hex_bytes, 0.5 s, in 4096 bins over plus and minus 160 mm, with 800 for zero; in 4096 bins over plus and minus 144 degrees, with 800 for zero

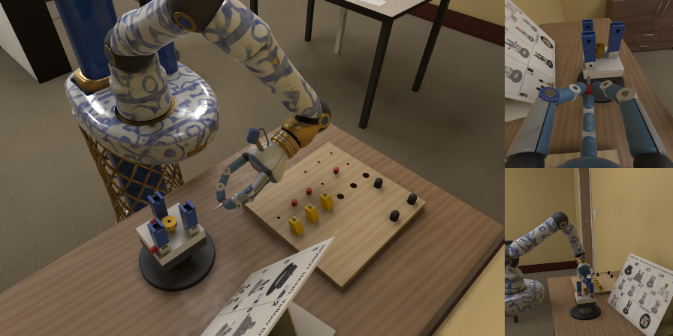R -59 582 487, -71 37 -60, -38 52 77, 8, tips 0 -13 146, 11 6 146, -9 5 145. Base. Camera 704, -1 71 71, 100 2 0

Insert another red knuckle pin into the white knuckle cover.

82D7EF95B8038137D5FFF8007E480F84080B8227C182A82A800800800
